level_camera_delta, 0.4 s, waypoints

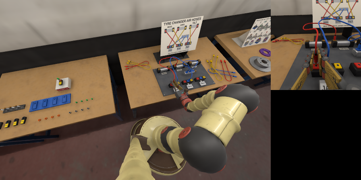R 371 773 440, -24 21 95, 97 -2 25, 11. Base. Camera 865, 0 91 42, 100 0 0

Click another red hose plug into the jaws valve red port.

R503500500500500500489 B500500500
